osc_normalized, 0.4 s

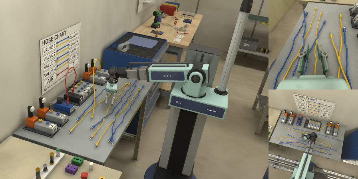R 217 -501 75, 79 22 -57, 27 -96 0, 26. Base. Camera 1712 33 1020, -86 -22 -46, -30 94 12

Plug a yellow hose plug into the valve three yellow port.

[0.178, -0.120, -0.026, 0.000, 0.000, 0.000, 0.45, 0.000, 0.000, 0.000]
